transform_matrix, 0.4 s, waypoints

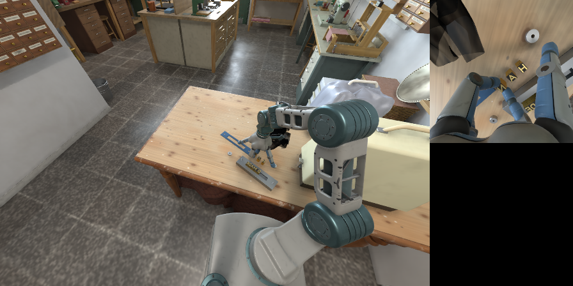R 504 35 38, -1 0 -100, -82 57 0, 13, tips 0 -16 156, 108 0 151, 0 15 157, -108 0 151. Camera 14 175 725, 60 10 -79, 17 -99 0
matrix: -0.566 -0.825 -0.006 0.504 -0.825 0.566 -0.002 0.035 0.005 0.004 -1.000 0.038; gripper: 0.013; thumb: 0.000 -0.016 0.156; index: 0.108 0.000 0.151; middle: 0.000 0.015 0.157; ring: -0.108 0.000 0.151

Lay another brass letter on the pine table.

matrix: -0.566 -0.824 0.001 0.503 -0.824 0.566 0.000 0.035 0.000 -0.001 -1.000 0.028; gripper: 0.000; thumb: 0.000 -0.008 0.152; index: 0.109 0.000 0.150; middle: 0.000 0.000 0.149; ring: -0.109 0.000 0.150
